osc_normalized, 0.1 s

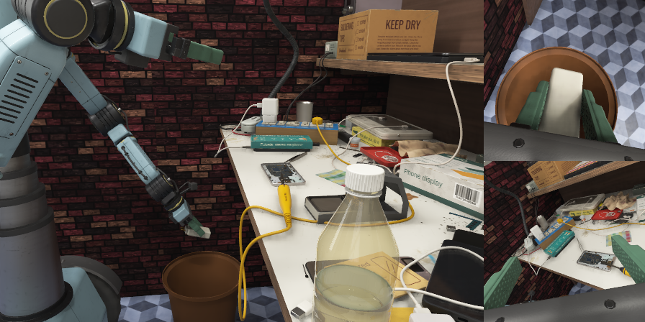R 450 -302 1038, 71 68 -18, 63 -73 -25, 110. L 458 241 441, 60 8 -80, 13 -99 0, 39. Camera 457 -908 1027, 12 95 -29, 99 -13 0

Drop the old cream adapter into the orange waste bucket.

[0.001, 0.000, -0.062, 0.000, 0.000, 0.000, -1.00, 0.001, 0.000, -0.061, 0.000, 0.000, 0.000, 0.98]
